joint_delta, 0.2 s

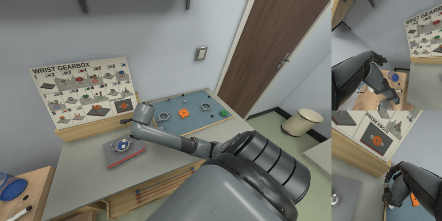R joints 9 30 -29 126 -7 -100 63, 507 -216 103, 5 -4 -100, 87 -49 7, 4, tips 16 31 107, 25 58 109, 6 45 64, -14 43 57. L joints 89 87 -48 111 -96 103 -115, 480 218 432, 0 0 -100, -92 -40 0, 96, tips 17 13 122, 29 -106 123, 6 -107 125, -18 -107 121. Torso joints 724. Base. Head -38 45. Camera 114 -50 601, 55 -44 -71, -62 -78 0

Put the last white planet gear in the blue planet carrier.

R539466443490481480499496t502509496i499490495m500499501r500500500 B500500500
